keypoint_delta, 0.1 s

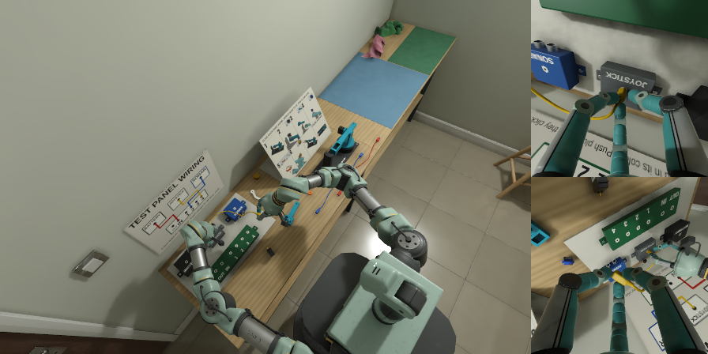R -124 1055 475, -53 85 0, -85 -53 1, 16, tips 0 -21 147, 13 6 149, -12 6 149. L -369 1175 445, -2 94 34, 2 34 -94, 12, tips 0 23 146, 9 -4 148, -8 -4 147. Base. Camera 2069, -9 85 52, 99 10 0

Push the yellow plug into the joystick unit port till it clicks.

R500500500487491500513508499t500500500i496499498m504500499 L499503500500497510500505487t500501500i485502493m515503492 B500500500
